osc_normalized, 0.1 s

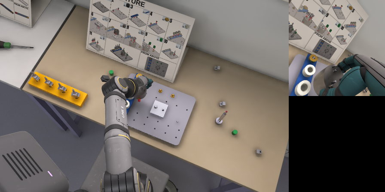R 389 138 128, 0 1 -100, 91 -41 0, 51, tips 19 8 104, 17 73 105, 3 70 105. Base. Camera 9 -63 1126, 34 16 -93, 44 -90 1

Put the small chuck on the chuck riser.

[-0.004, -0.091, -0.020, 0.003, -0.006, -0.106, 0.11, 0.000, 0.000, 0.000, 0.000, 0.000, 0.000, 0.000, 0.000, 0.000, 0.000, 0.000, 0.000]
